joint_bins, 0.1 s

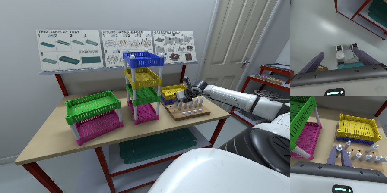R joints 106 117 -108 103 -120 47 32, 370 -715 121, 58 -41 -71, -57 -82 0, 18. L joints 101 36 -71 130 -66 103 -81, 281 117 232, 0 0 -100, 0 -100 0, 128. Torso joints 355. Base. Head -51 30. Camera 127 -70 529, 55 -67 -50, -77 -63 0

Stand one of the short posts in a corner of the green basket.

128 128 128 128 128 128 128 0 128 128 128 128 128 128 128 255 128 128 128 128 128 128
